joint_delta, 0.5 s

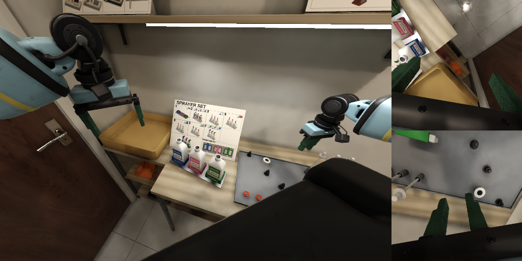R joints 82 100 -79 98 93 -82 11, 293 -623 212, 0 1 -100, 22 98 1, 28. L joints 109 17 -72 84 -84 111 -110, 467 61 405, 0 0 -100, 0 100 0, 110. Torso joints 504. Base. Camera 111 -32 638, 71 -28 -65, -37 -93 0

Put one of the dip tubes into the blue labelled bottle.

R476508499304531507295500 B500500500
